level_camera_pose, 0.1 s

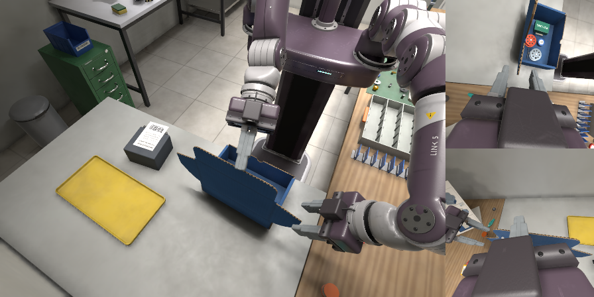R 36 386 250, -24 50 -83, -96 0 28, 0. L 176 494 181, -45 83 34, 51 -8 86, 45. Base. Camera 710, 0 80 60, 100 0 0
R509597312476550417404500528000 L544623295455583534551492586045 B500500500

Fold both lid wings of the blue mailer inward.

R509597313 L542628298455583534550492586045
